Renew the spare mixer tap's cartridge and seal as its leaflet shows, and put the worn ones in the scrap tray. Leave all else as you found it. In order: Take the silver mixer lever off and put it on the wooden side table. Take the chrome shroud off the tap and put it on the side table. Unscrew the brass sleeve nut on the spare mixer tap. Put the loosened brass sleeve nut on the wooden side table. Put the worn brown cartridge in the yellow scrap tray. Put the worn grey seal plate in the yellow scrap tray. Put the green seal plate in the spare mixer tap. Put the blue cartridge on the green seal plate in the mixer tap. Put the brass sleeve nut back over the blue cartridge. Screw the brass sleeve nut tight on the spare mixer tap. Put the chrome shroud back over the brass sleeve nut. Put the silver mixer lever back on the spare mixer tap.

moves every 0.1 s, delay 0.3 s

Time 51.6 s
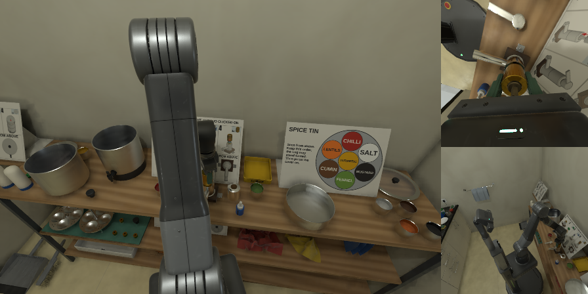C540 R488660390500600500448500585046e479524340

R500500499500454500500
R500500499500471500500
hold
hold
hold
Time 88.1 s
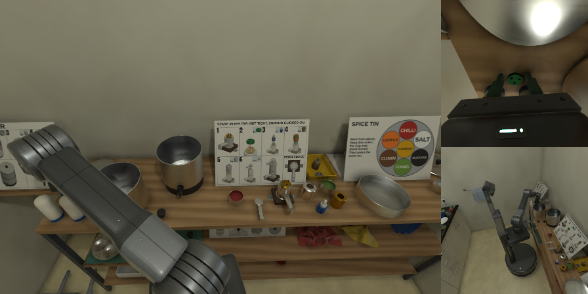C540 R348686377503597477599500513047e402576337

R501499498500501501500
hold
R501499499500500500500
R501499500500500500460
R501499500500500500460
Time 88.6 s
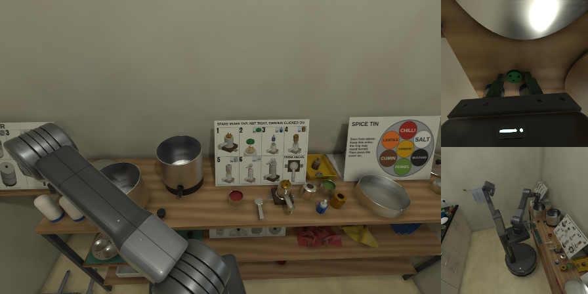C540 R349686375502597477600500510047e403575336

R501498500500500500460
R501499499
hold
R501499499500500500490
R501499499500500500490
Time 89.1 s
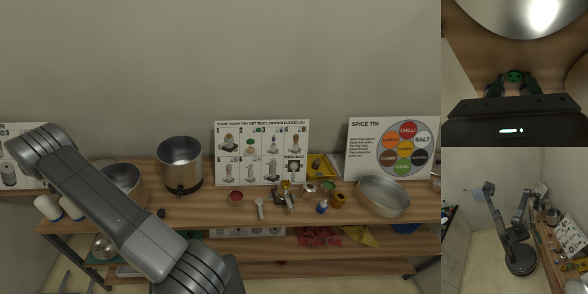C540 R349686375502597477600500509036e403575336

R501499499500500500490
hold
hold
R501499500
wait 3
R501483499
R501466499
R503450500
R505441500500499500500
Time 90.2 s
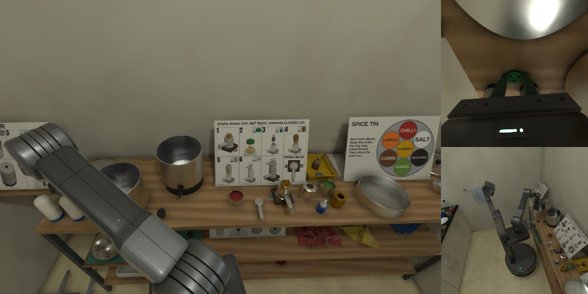C540 R349686375503597477600500509032e403574336

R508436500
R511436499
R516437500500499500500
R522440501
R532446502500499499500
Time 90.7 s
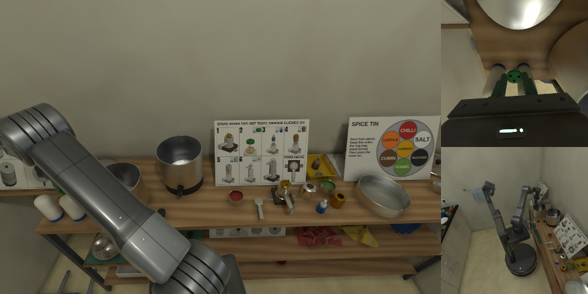C540 R350659376502597478599500510032e410559332

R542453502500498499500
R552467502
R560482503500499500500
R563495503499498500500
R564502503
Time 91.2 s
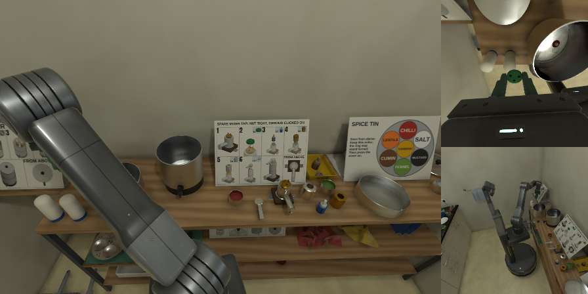C540 R368626377503598478599500513032e430536326

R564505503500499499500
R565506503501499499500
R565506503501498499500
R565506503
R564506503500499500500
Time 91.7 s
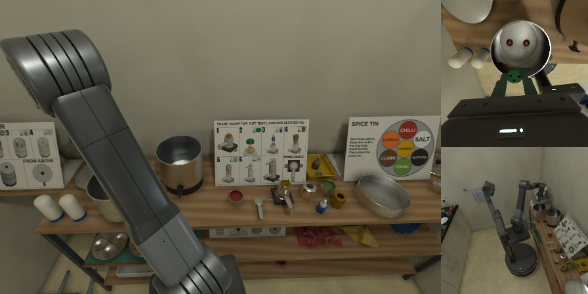C540 R402626379503597477599500515032e449524324

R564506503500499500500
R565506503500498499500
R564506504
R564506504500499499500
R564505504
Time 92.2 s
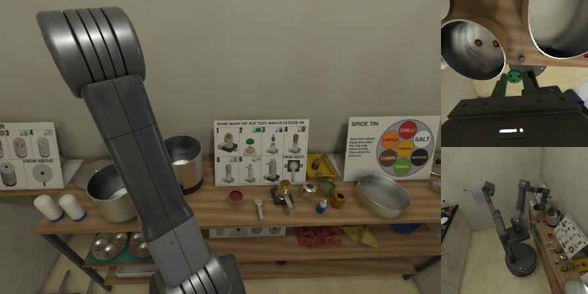C540 R437629381503597478598501517032e464519322

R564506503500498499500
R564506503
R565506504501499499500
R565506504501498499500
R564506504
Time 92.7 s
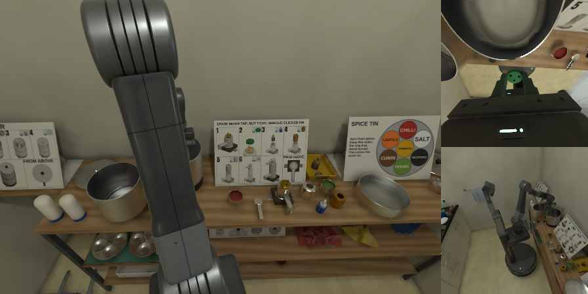C540 R473633383504597477598501520032e476517325

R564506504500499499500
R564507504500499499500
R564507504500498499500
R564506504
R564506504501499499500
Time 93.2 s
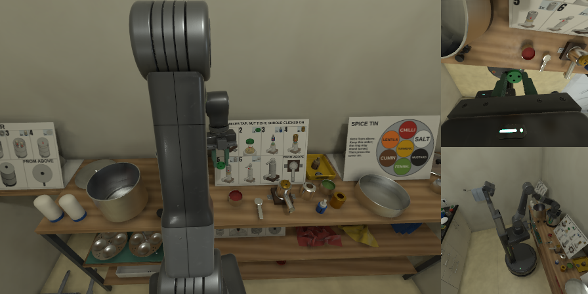C540 R508636385504597478598501522032e489519331

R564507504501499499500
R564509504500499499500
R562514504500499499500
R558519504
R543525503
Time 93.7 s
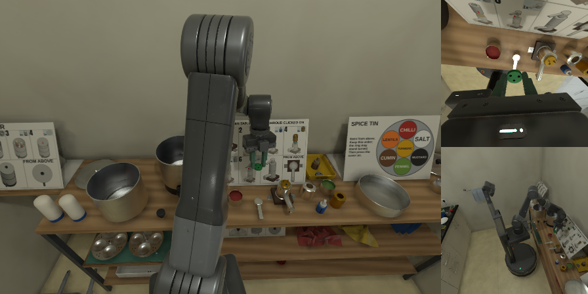C540 R543640387505597478597500524032e506526339

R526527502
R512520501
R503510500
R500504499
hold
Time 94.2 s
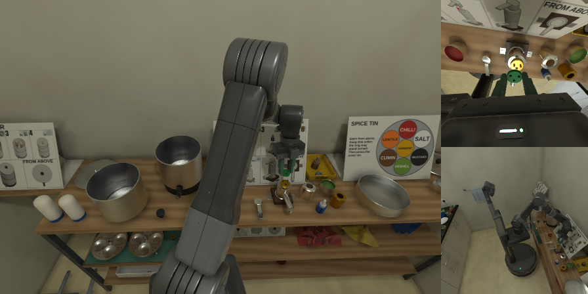C540 R567652388505597478597500525032e518535348

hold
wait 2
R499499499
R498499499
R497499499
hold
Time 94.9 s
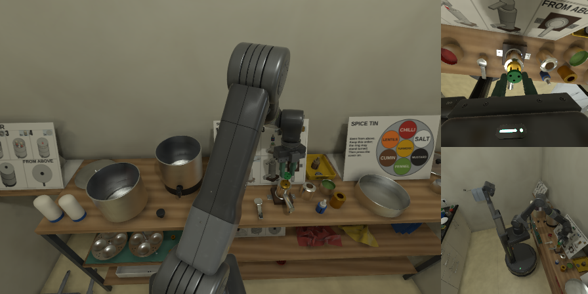C540 R567654388506597478597500525032e519536348

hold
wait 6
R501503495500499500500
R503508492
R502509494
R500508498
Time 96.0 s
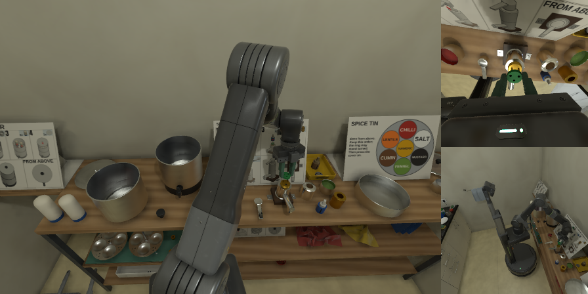C540 R567654388506597478597500525032e519536348

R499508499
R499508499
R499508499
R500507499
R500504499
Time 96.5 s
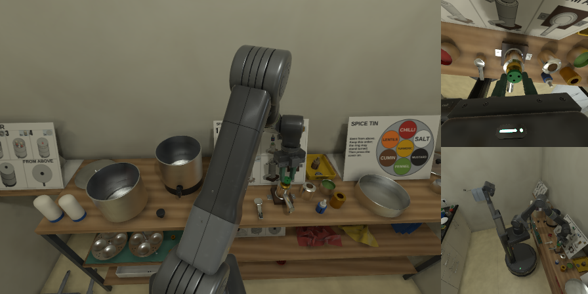C540 R568660386506597478597500526032e520538350

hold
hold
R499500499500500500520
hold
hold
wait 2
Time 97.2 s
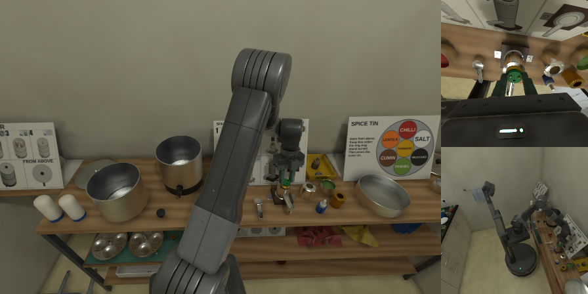C540 R568662386506597478597500526032e521539351

hold
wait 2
R502485498501501500500
R506473496502504500500
R518475490504511501500
R532485484506517501500
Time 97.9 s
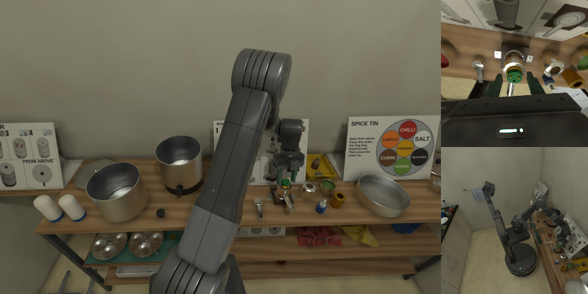C540 R568660386506597478597500525052e521538350

R543496480507521501500
R546504478508523500500
R547511478509523499500
R546515479508522498500
R538520482506518498500
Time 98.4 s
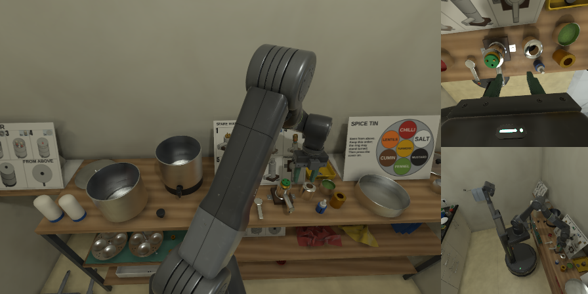C540 R586654378499599489600500493052e531536341

R527524487504512498500
R514518493502506498500
R504510497501502499500
R499504499
hold
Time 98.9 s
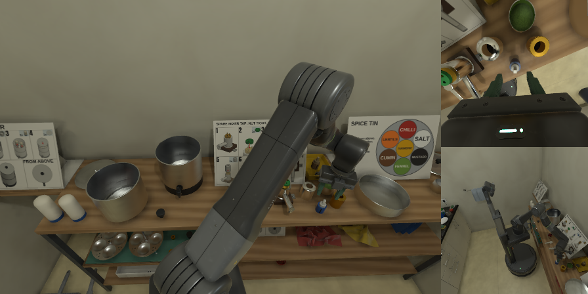C540 R604665370500600499593500464052e544543338

R499500500
hold
hold
hold
R497510500
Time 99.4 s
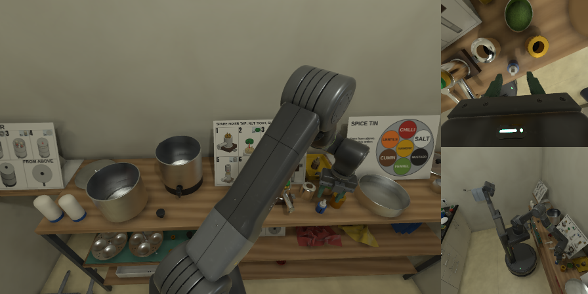C540 R605666370500600500593500464052e545544338

R496523500
R497531500
R498532499
R499525499
R500515499
R500507500
